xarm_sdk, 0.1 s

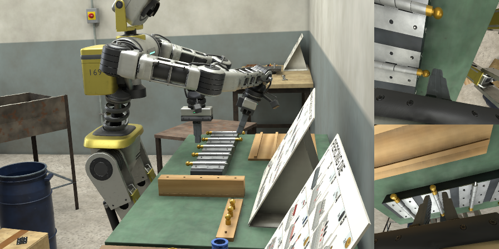R 411 40 80, -37 1 -93, -4 -100 0, 24. L 253 51 40, -1 0 -100, -100 3 1, 0. Base. Camera 541 -1776 511, -17 96 -22, 99 16 -5
right.set_servo_cartesian([410.9, 40.0, 80.1, 179.9, 21.6, -2.1])
right.set_gripper_position(184)
left.set_servo_cartesian([252.7, 50.5, 40.2, 179.5, 0.2, -92.0])
left.set_gripper_position(0)
base.move(0.0, 0.0, 0.0)

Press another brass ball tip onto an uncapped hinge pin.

right.set_servo_cartesian([415.5, 9.3, 107.3, 179.7, 19.4, -3.2])
base.move(0.1, 0.0, 0.0)
